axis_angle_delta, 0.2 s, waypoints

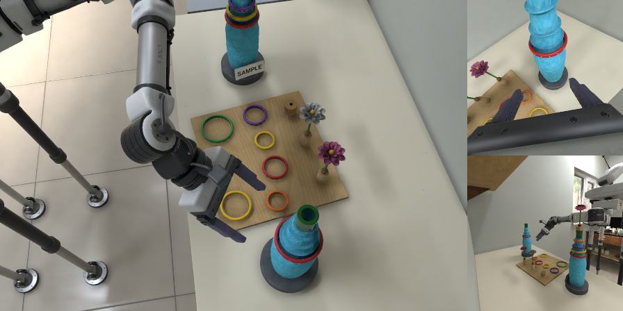R 723 -346 164, 62 -35 -70, -49 -87 0, 93. Camera 682 -585 817, 4 47 -88, 99 -14 -3

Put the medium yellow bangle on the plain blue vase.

position: -0.5 2.6 -3.0; rotation: 0.67 0.26 0.70 0.7; gripper: 8.9
